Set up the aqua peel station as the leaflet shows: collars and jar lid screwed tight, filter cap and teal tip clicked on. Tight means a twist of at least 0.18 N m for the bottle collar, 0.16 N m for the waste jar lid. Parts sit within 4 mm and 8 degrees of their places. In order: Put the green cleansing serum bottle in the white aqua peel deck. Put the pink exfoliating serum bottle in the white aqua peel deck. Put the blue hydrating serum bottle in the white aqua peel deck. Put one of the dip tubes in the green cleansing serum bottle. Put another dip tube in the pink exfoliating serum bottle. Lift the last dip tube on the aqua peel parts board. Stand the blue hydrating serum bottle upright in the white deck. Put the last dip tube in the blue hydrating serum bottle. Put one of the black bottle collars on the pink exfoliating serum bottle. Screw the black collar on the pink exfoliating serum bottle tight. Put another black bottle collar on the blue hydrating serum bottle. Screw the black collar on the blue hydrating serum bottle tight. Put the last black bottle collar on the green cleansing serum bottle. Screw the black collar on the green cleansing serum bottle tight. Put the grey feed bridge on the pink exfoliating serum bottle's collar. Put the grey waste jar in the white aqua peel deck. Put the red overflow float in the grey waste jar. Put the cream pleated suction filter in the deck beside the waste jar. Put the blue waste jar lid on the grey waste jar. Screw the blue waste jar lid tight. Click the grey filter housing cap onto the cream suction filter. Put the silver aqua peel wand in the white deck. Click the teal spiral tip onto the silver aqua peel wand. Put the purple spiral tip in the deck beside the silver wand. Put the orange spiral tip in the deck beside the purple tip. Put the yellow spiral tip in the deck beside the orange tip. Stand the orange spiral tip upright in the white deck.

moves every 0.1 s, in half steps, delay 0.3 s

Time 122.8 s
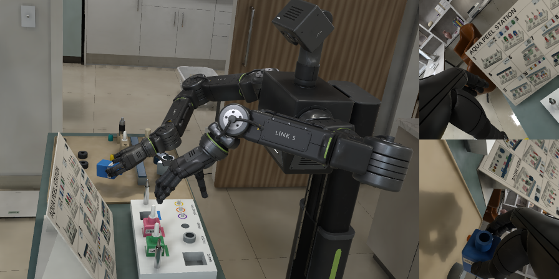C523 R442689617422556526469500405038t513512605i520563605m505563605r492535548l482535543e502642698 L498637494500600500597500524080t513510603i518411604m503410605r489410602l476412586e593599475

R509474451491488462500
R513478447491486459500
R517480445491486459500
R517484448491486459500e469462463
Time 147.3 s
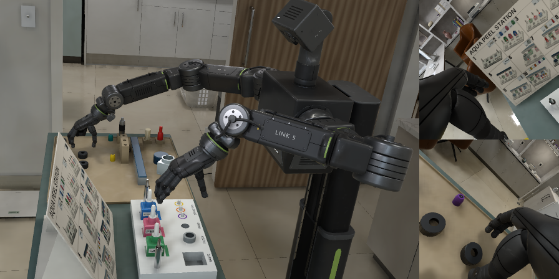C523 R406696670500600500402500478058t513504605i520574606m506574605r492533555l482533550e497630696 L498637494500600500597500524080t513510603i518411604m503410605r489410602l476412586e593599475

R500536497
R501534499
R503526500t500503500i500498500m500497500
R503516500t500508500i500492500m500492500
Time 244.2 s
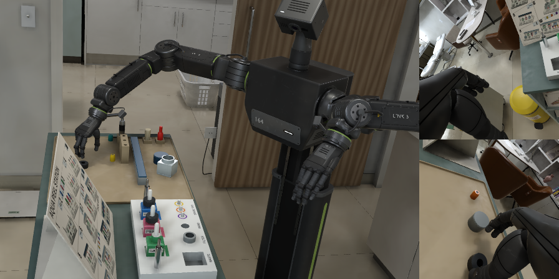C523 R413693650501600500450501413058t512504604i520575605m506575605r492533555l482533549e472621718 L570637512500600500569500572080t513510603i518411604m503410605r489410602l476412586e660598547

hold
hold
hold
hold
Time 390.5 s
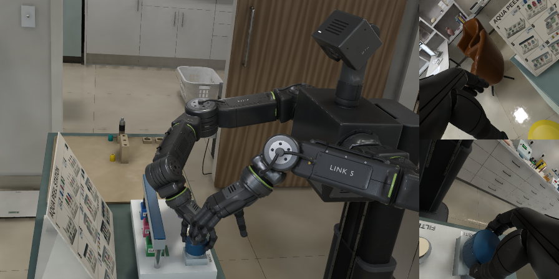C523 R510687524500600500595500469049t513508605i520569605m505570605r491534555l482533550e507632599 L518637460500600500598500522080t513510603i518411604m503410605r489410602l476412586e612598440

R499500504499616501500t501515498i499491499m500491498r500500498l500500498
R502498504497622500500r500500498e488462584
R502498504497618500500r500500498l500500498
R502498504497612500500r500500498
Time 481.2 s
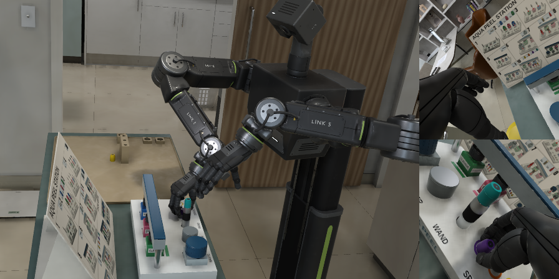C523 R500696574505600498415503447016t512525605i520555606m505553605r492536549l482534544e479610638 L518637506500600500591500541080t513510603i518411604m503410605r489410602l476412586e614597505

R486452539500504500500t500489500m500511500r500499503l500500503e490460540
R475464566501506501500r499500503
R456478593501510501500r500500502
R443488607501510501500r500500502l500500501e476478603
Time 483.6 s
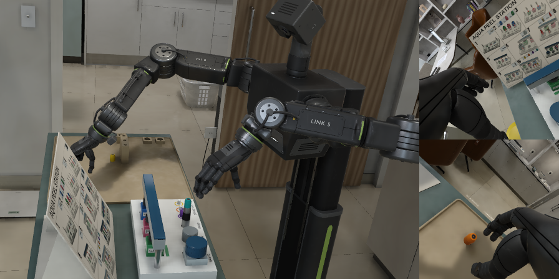C523 R414693612502600500403502477043t512512605i520567606m505567605r492534556l482533550e471617676 L518637506500600500591500541080t513510603i518411604m503410605r489410602l476412586e614597505

R501502499
hold
hold
hold
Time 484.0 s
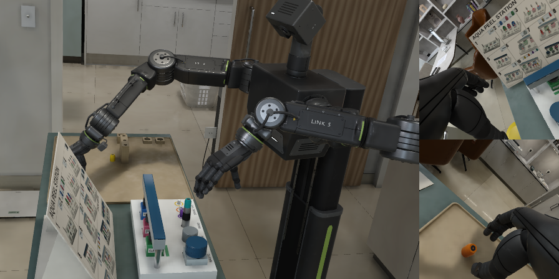C523 R411696610501600500403501478043t512512605i520567606m505567605r492534556l482533550e471619674 L518637506500600500591500541080t513510603i518411604m503410605r489410602l476412586e614598505

hold
hold
R503498500
hold
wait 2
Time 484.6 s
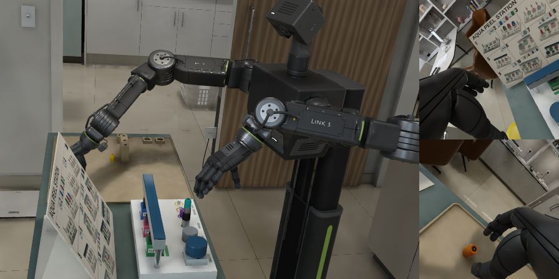C523 R411696610500600500403500478043t512512605i520567606m505567605r492534556l482533550e471619673 L518637506500600500591500541080t513510603i518411604m503410605r489410602l476412586e614598505

R500508497
R500518492
R501528490
R503534494
R503534497
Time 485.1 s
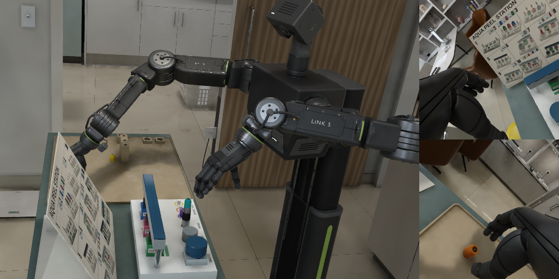C523 R411697609500600500403500478043t512512605i520567606m505567605r492534556l482533550e471620672 L518637506500600500591500541080t513510603i518411604m503410605r489410602l476412586e614598505

R503528500
R501518501
hold
hold
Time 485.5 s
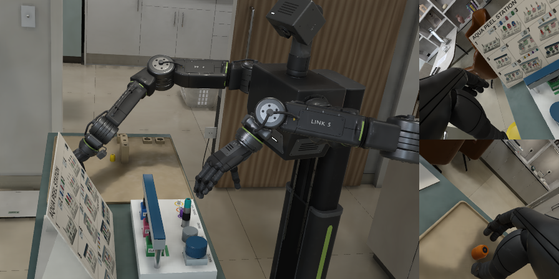C523 R411703608501600500403501478043t512512605i520567606m505567605r492534556l482533550e471624670 L518637506500600500591500541080t513510603i518411604m503410605r489410602l476412586e614598505

Rt500503500i500497500m500498500
R503498503t500509500i500491500m500492500
Rt500512500i500488500m500488500
Rt500512500i500487500m500488500
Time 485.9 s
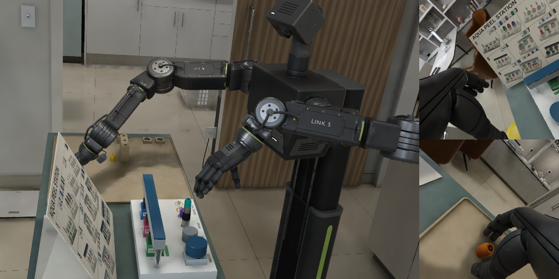C523 R411705608500600500403500478043t512512605i520567606m505567605r492534556l482533550e471625669 L518637506500600500591500541080t513510603i518411604m503410605r489410602l476412586e614598505

Rt500511500i499493500m500489500
Rt500504500i499493500m500495500
Rt500501499i500498499m500499499
Rt501505498i500496499m500498499r500500499l500500499
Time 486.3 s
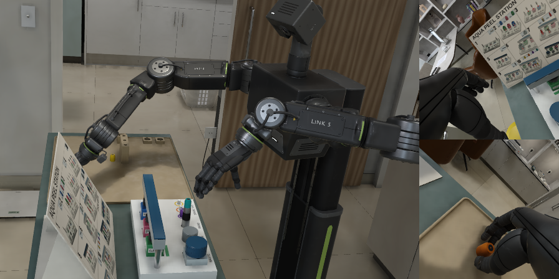C523 R411704608500600500403500478017t512524605i520553606m505554605r492534556l482533550e471625669 L518637506500600500591500541080t513510603i518411604m503410605r489410602l476412586e614598505

Rt501509497m500497498r500500497l500500498
Rt501507498m500498499
Rm500497499l501500498
R501488501i499496499r500500498l501500498
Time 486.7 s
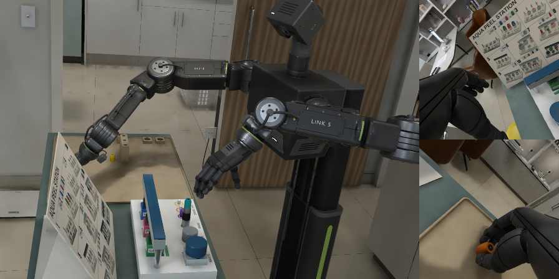C523 R411704608500600500403500478013t513526604i520551606m505552605r492534555l482533549e471625670 L518637506500600500591500541080t513510603i518411604m503410605r489410602l476412586e614598505

R503476500m500496499r500500498
R501466501
R501464501r500501498l500501499e499476501
R501474501
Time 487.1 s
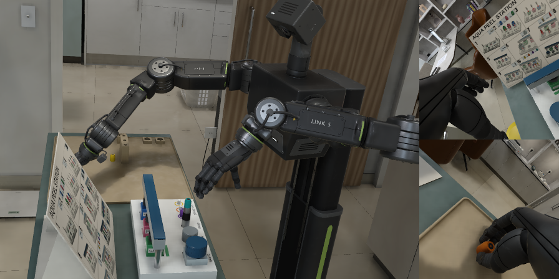C523 R411704608500600500403500478012t513527604i520551606m505553605r492534552l483533547e471624670 L518637506500600500591500541080t513510603i518411604m503410605r489410602l476412586e614598505

R501486501
hold
hold
hold
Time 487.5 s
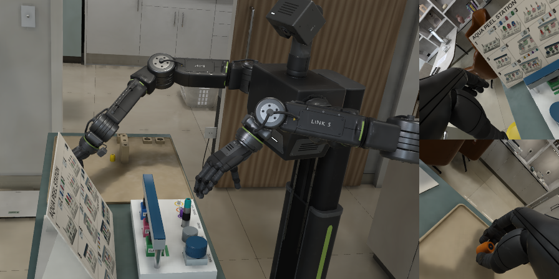C523 R411698608500600500403500478012t513526604i520550606m505552605r492535550l482534546e471621671 L518637506500600500591500541080t513510603i518411604m503410605r489410602l476412586e614598505

R518494513
R537490525
R564486540500502500500
R589484548t500507499r499501499l500501499
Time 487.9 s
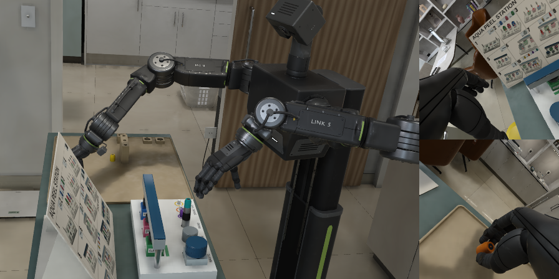C523 R412698608500600500403500478012t513526604i520550606m505552605r492535550l482534546e471620671 L518637506500600500591500541080t513510603i518411604m503410605r489410602l476412586e614598505

R611484547t500508498m500496498e510472575
R624482540t500509497i499496498r500501498l500500498e511476562
R632482528l500500498e511480548
R634482517t501508498e509488532
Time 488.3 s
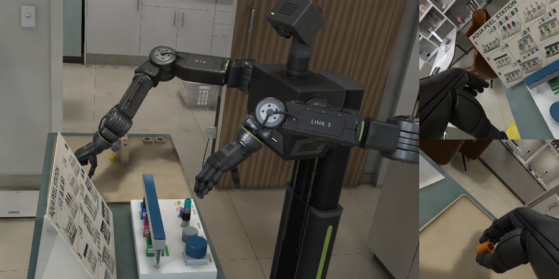C523 R425696615500600500402500478012t513526604i520550606m505552605r491536549l482535545e472616684 L518637506500600500591500541080t513510603i518411604m503410605r489410602l476412586e614598505

R633482505m500495498r500500499e505494515
R630482494e500496494
R627478480e494496471
R626476466e490484437
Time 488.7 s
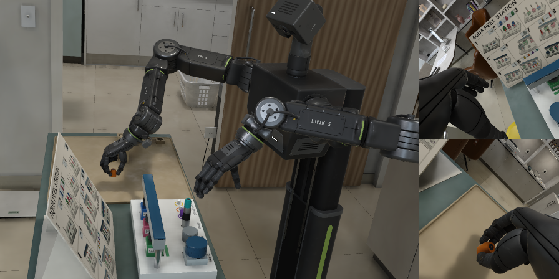C523 R448692618499600500402499478012t512526604i520550605m505552605r492536548l482535543e474614691 L518637506500600500591500541080t513510603i518411604m503410605r489410602l476412586e614597505

R624480453e490462399
R621482442501502499500e495442366
R610486430e510432341
R601486419e529428329
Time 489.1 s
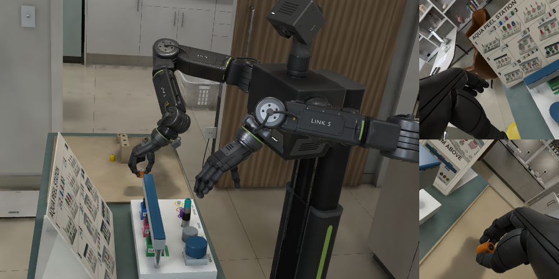C523 R470689613500600500402500478012t513526604i520550605m506552605r492536547l482535543e472611682 L518637506500600500591500541080t513510603i518411604m503410605r489410602l476412586e614597505

R591490407e543438334
R579494399e557454343
R565504402e554484370
R550512413
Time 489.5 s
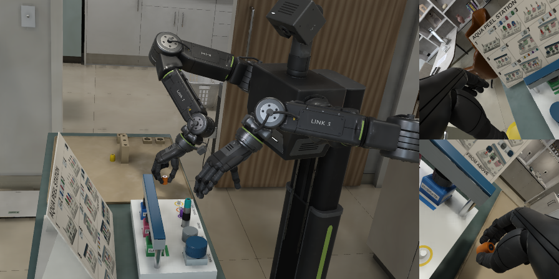C523 R488687598500600500402500479012t513526604i520550605m506552605r492536547l482535543e476599654 L518637505500600500591500541080t513510603i518411604m503410605r489410602l476412586e614597505

R534522439e520538440
R518526465e502550472
R508520488e494542492
R504510498t500507498i500498500m499496499
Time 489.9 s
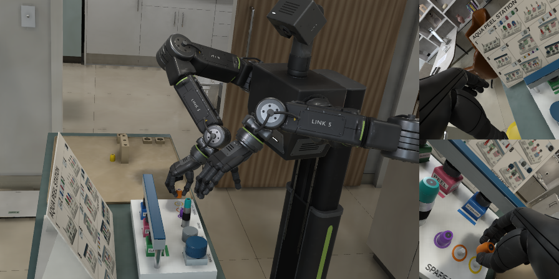C523 R497688582500600501402500480012t513526604i520550605m506552605r492536547l482535543e483599635 L518637505500600500591500541080t513510603i518411604m503410605r489410602l476412586e614597505

Rt500506499l500500501
Rr500500501
hold
Rt500506498i499498499
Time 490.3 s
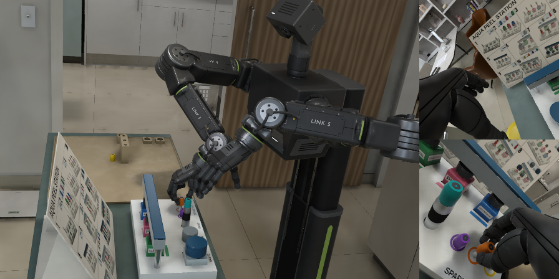C523 R498691581500600501402500479012t513527604i521550605m505552605r492536547l482535543e483604634 L518637506500600500591500541080t513510603i518411604m503410605r489410602l476412586e614597505

hold
R499500504
hold
hold
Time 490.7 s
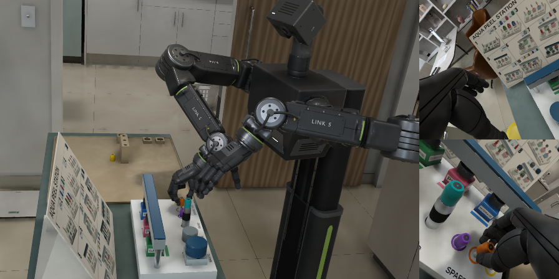C523 R498691580500600500402500479012t513526604i520550605m505552605r492536548l482535544e482604634 L518637505500600500591500541080t513510603i518411604m503410605r489410602l476412586e614597505

hold
R500500506
R500504506
R500506506
R500508503
R499508501
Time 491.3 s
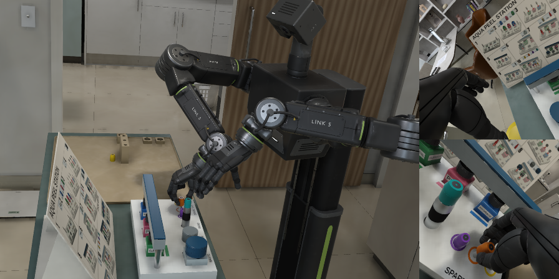C523 R498692581500600500402500479012t513526604i520550605m505552605r492536548l482535544e482604634 L518637505500600500591500541080t513510603i518411604m503410605r489410602l476412586e614597505

R500510500
R501510501
R503512503
R502512504
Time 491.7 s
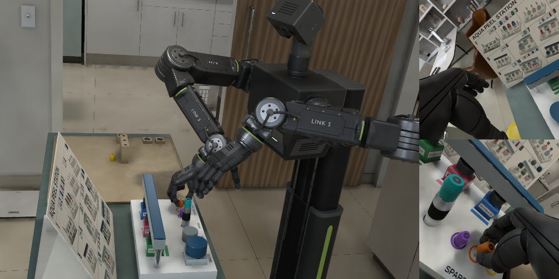C523 R498693581500600500402500479012t513526604i520550605m505552605r492536548l482535544e482606634 L518637506500600500591500541080t513510603i518411604m503410605r489410602l476412586e614597505

R502512504
hold
hold
hold
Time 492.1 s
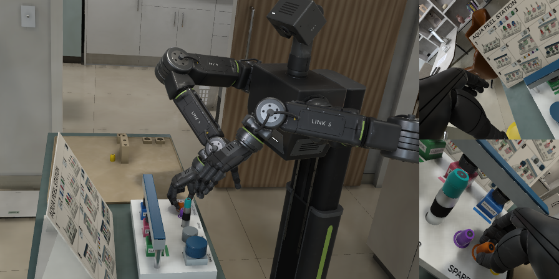C523 R498695581500600500402501479012t513526604i520550605m505552605r492536548l482535544e482607633 L518637506500600500591500541080t513510603i518411604m503410605r489410602l476412586e614597505

R500498503t500505499m500498499r500500501
Rt500502500i500499500m500499500r500500501
Rt500499500i500501500m500501500r500500499
R500494503t500499500i500502500r500500499
R500480503t500498500i500502500m500502500e504480501
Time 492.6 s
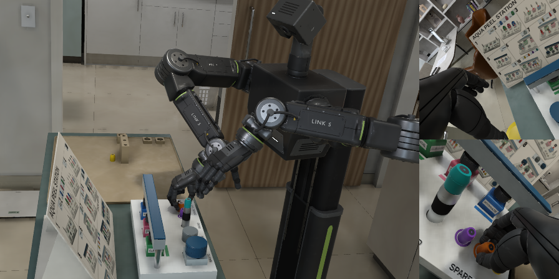C523 R498696581500600500402500479012t513526604i520550605m505552605r492536549l482535544e482608633 L518637506500600500591500541080t513510603i518411604m503410605r489410602l476412586e614597505

R500458503t500501500i500499500m500499500e507458504
R497428503500494500500t500498500i500502500m500503500e515422511
R489402506500488500500t500492500i500510500m500508500r500499502l500499502e518394530
R465392517500476500500t500487500i500515500m500514500r500498503l500499503e507394566
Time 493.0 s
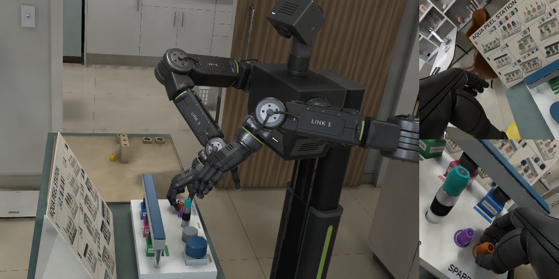C523 R498694581500600500402500479016t512524605i520552605m505553605r492536548l482535544e483604633 L518637506500600500591500541080t513510603i518411604m503410605r489410602l476412586e614597505

R443398529500466500500t500490500r500497503e485422608
R420420546500460500500r500499504l500500503e471454636
R406448558500456500500m501502500r500500504e470478646
R400476568500454500500l501499503e474500650
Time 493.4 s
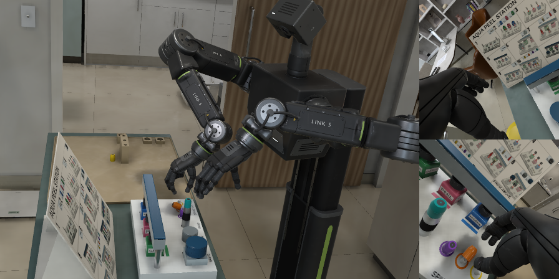C523 R494678582500600500405500470036t512515605i520563605m505564605r492534550l481534546e483587644 L518637505500600500591500541080t513510603i518411604m503410605r489410602l476412586e614597505

R399496575500454500500e473536657
R403508582500454500500r500500501e476566665
R408514589499454501500e488584665
R411518595499454501500e504590656
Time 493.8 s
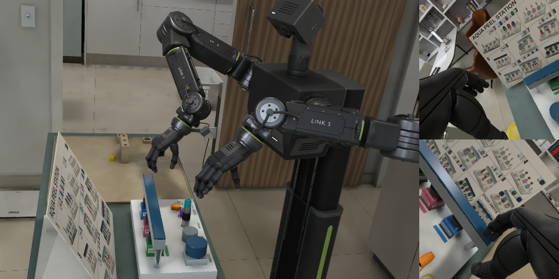C523 R478669592501600500416501446043t512511605i520567605m506567605r492533555l482533549e478586670 L518637506500600500591500541080t513510603i518411604m503410605r489410602l476412586e614597505

R417522600499454501500e521584641
R422528600499454501500e529570616
R428532600500454503500e533562595
R432532604500454503500e533550576
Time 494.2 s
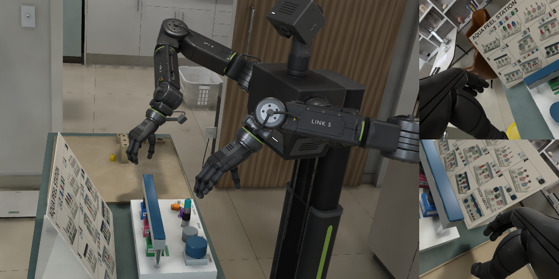C523 R462672607501600500434501425043t512511605i520567605m506567605r492533555l482533550e478601698 L518637506500600500591500541080t513510603i518411604m503410605r489410602l476412586e614598505

R435532606501454501500e533544565
R441534609500452500500e528542550
R450538608500452500500
R455536611499452501500
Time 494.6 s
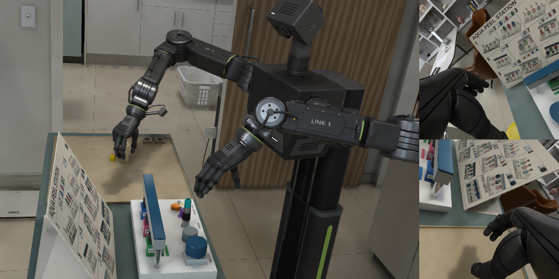C523 R449678625500600500458501409043t512511605i520567605m506567605r492533555l482533550e484611714 L518637506500600500591500541080t513510603i518411604m503410605r489410602l476412586e614597505

R458536611499452501500
R463534612499452501500
R467534611499452501500
R474536603501456501500
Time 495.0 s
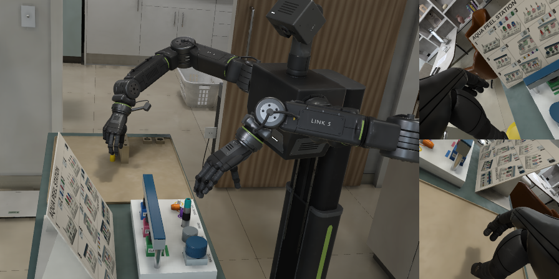C523 R439684644501600500485500401043t512511605i520567605m506567605r492533555l482533550e488618720 L518637506500600500591500541080t513510603i518411604m503410605r489410602l476412586e614597505

R481536591501462501500e490518488
R489536563501474501500e491510486
R495530536501484501500
R499520513
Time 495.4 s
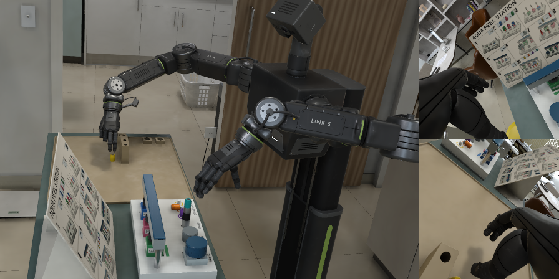C523 R433691663500600500512500401043t512511605i520567605m506567605r492533555l482533550e488623720 L518637506500600500591500541080t513510603i518411604m503410605r489410602l476412586e614597505

R502510504
hold
hold
hold
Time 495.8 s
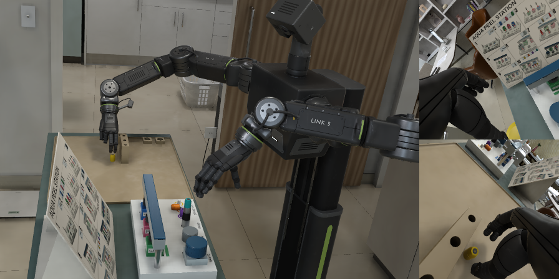C523 R432696670500600500522500402043t512511605i520567605m506567605r492533555l482533550e487624718 L518637506500600500591500541080t513510603i518411604m503410605r489410602l476412586e614597505

hold
R503498500
R504498498
R504498498
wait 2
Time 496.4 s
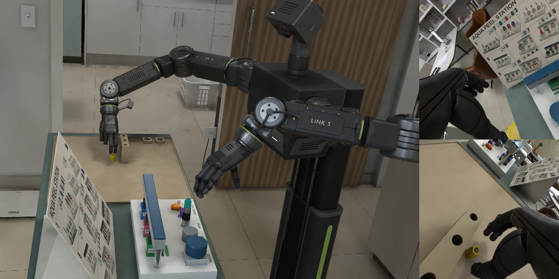C523 R432696669500600500522500402043t512511605i520567605m506567605r492533555l482533550e487624719 L518637506500600500591500541080t513510603i518411604m503410605r489410602l476412586e614597505

hold
R504510498
R506522497
R506532497
R504536498
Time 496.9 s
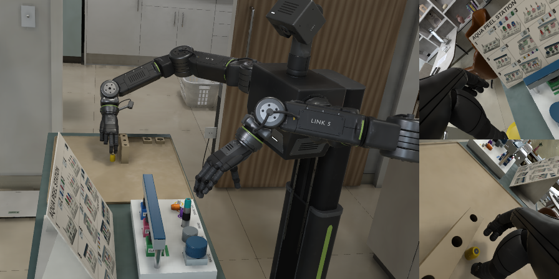C523 R432696669500600500522500402043t512511605i520567605m506567605r492533555l482533550e487624718 L518637506500600500591500541080t513510603i518411604m503410605r489410602l476412586e614597505

R503534500
R501528501
R501516501
hold
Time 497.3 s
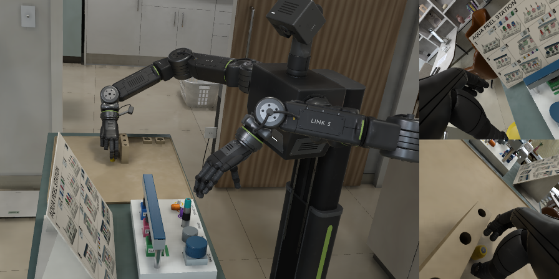C523 R433702669500600500522500402043t512511605i520567605m506567605r492533555l482533550e486627717 L518637506500600500591500541080t513510603i518411604m503410605r489410602l476412586e614597505

hold
Rt500503500i500497500m500497500
Rt500509500i500492500m500491500
Rt500512500i500488500m500488500
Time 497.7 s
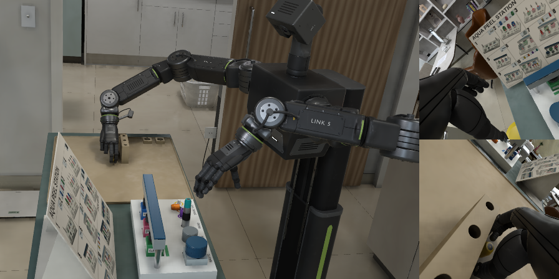C523 R433705669500600500522500402043t512511605i520567605m506567605r492533555l482533550e486628716 L518637506500600500591500541080t513510603i518411604m503410605r489410602l476412586e614597505

Rt500512500i500488500m500488500
Rt500509500i500491500m500492500
Rt501505498i499497499m500497499r500500499
Rt501509497i499496499m499495498r500500498l500500498
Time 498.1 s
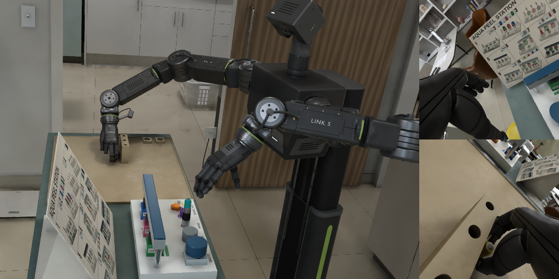C523 R433705669500600500522500402020t512523605i520555606m506555606r492533555l482533550e486628716 L518637506500600500591500541080t513510603i518411604m503410605r489410602l476412586e614597505

Rr500500497
Rl501500498
R503490500t500507498r500500498l501501498
R501478499i499496498r500500498
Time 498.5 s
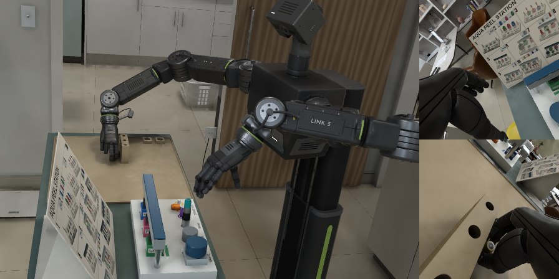C523 R433705669500600500522500402012t513527604i520551605m505552605r492533553l482533548e486628716 L518637506500600500591500541080t513510603i518411604m503410605r489410602l476412586e614597505

R501468499m500495498r500500498l500500498
R503468500
R503476500i500497499r500500498l500500498
hold
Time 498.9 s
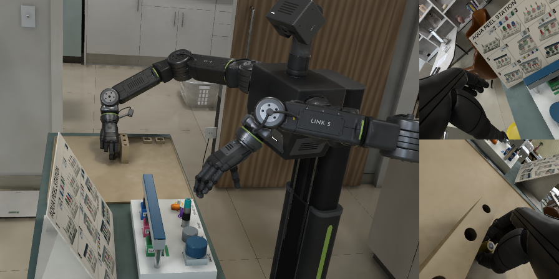C523 R433702669500600500522500402012t513527604i519551605m505552605r492533551l483533546e486627717 L518637506500600500591500541080t513510603i518411604m503410605r489410602l476412586e614597505

hold
Rt499508498r499501499l500501499
hold
R504498498500498500500
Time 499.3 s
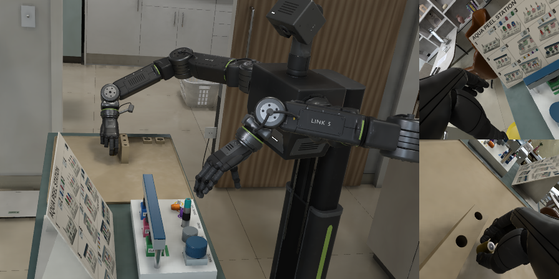C523 R433699669500600500522500402012t513527604i520551604m505552605r492533549l482533544e487626718 L518637506500600500591500541080t513510603i518411604m503410605r489410602l476412586e614597505

R509492484500494500500r500501499l500501499
R515488465500488500500
R527482435500480500500e482490478
R541478410500472500500e480486471
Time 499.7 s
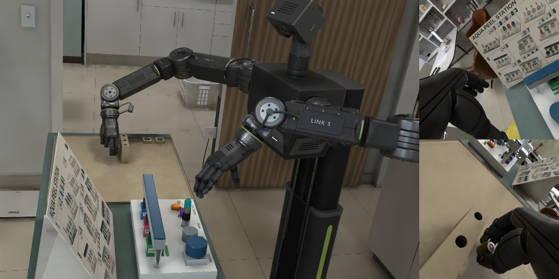C523 R433699668500600500523500403012t512527604i520551604m505552605r491534548l482535544e487626718 L518637506500600500591500541080t513510603i518411604m503410605r489410602l476412586e614597505

R553474394500468500500e474486466
R563472390500464500500r500501499e474486460
R570472391499464499500e473488456
R572466395499462499500
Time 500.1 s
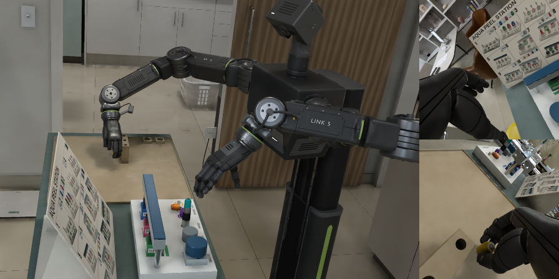C523 R439695654500600501537501407012t512527604i520550604m505552605r492535548l482535543e484624714 L518637506500600500591500541080t513510603i518411604m503410605r489410602l476412586e614597505

R573464399499462499500
R575462400499462499500
R579466402500464500500e470486438
R585470401500464500500e473486432
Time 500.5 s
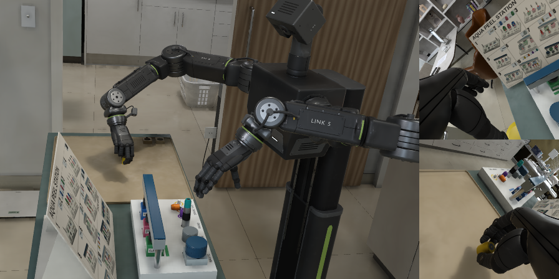C523 R451690635500600500557501418012t512527604i520550604m505552605r492536547l482535543e479621706 L518637506500600500591500541080t513510603i518411604m503410605r489410602l476412586e614597505

R588474407499464499500e476488429
R591478410499462499500e478490426
R595480411499462499500e479490413
R601484408499464499500e483492409
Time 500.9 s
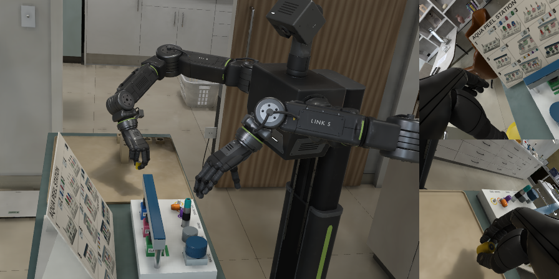C523 R465685617500600501574501433012t512527604i520550604m505552605r492536547l482535543e475619695 L518637506500600500591500541080t513510603i518411604m503410605r489410602l476412586e614597505

R602494409499464499500e487498399
R599506412499464499500
R587522428497468500500
R573538450497472500500
